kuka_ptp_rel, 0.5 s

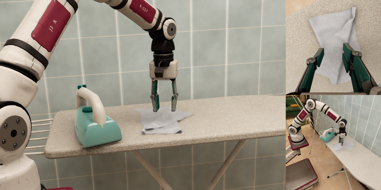R joints 37 39 -13 85 9 58 -30, 708 -418 945, 0 0 -100, 38 92 0, 45. Torso joints 364. Camera -384 -213 1302, 95 -12 -28, -14 -99 -5

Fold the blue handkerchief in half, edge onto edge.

PTP_REL {A1 1.60, A2 14.16, A3 -3.49, A4 -27.09, A5 4.03, A6 13.18, A7 17.58}
GRIP(42.2)
